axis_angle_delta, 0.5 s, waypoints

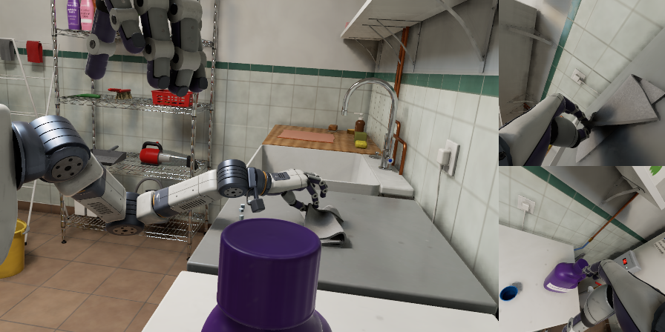R 537 72 1220, 0 0 -100, 100 0 0, 96, tips 15 -12 123, 21 106 124, 4 106 125, -13 107 122, -28 104 102. L 329 736 896, 20 67 -72, -56 -53 -64, 18, tips 19 -42 124, 21 -59 126, 4 -90 126, -12 -107 121, -28 -83 109. Base. Camera 803 -118 1228, -60 76 -24, 77 63 7

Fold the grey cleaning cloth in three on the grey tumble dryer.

right position: 0.0 0.0 0.0
left position: -0.3 -0.5 -1.2; rotation: -0.25 -0.61 -0.75 7.7; gripper: 0.3; thumb: 0.1 -0.5 -0.1; index: 0.0 0.7 -0.2; middle: 0.0 0.0 0.0; ring: 0.0 0.1 0.0; little: 0.0 0.0 0.0
base: 0.0 0.0 0.0
